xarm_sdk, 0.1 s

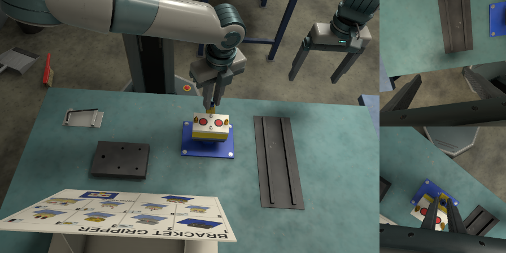R 534 68 124, 0 0 -100, -15 99 0, 21. L 555 367 165, 0 0 -100, -34 -94 0, 112. Base. Camera 946 -146 756, -48 18 -86, 29 95 3
right.set_servo_cartesian([533.6, 68.4, 123.9, -179.8, 0.0, -171.2])
right.set_gripper_position(137)
left.set_servo_cartesian([554.9, 366.5, 164.9, 179.9, 0.0, -20.0])
left.set_gripper_position(744)
base.move(0.0, 0.0, 0.0)

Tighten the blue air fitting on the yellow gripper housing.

right.set_servo_cartesian([534.0, 68.5, 123.8, -179.8, -0.1, -135.7])
left.set_servo_cartesian([554.8, 366.8, 164.6, 179.9, 0.1, -20.0])
base.move(0.1, 0.0, 0.0)
